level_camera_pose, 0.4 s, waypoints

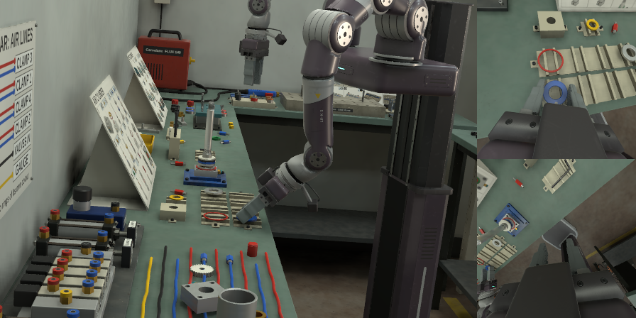R 66 271 2228, 0 100 0, 44 0 90, 40. L 64 516 1683, -66 73 17, 25 0 97, 46. Base. Camera 543, 2 22 97, 100 -9 0
R516568807500600500544500590040 L516629671434573517525500597046 B500500500

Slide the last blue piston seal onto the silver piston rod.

L515619675434573517525500597036
